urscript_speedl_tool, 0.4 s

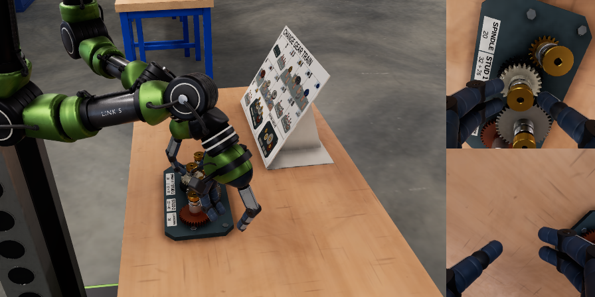R -1 536 614, 0 100 0, -79 0 61, 38, tips 0 -28 145, 12 27 146, -12 27 146. L -90 616 900, 1 100 0, 95 0 30, 35, tips 0 27 146, 12 -26 147, -12 -26 147. Base. Camera 698, -1 53 85, 100 2 0

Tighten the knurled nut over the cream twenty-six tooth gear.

speedl(in_tool([0.000, 0.000, 0.000, 0.00, 0.00, 0.00]), a=5) # right
rq_move(179) # right
set_thumb([0.000, 0.000, 0.000]) # right
set_index([0.000, 0.000, 0.000]) # right
set_middle([0.000, 0.000, 0.000]) # right
speedl(in_tool([0.000, 0.000, 0.000, 0.00, 0.00, 0.00]), a=5) # left
rq_move(212) # left
set_thumb([0.000, -0.018, 0.002]) # left
set_index([0.000, 0.020, 0.000]) # left
set_middle([0.000, 0.019, 0.000]) # left
set_base([0.000, 0.000, 0.000])
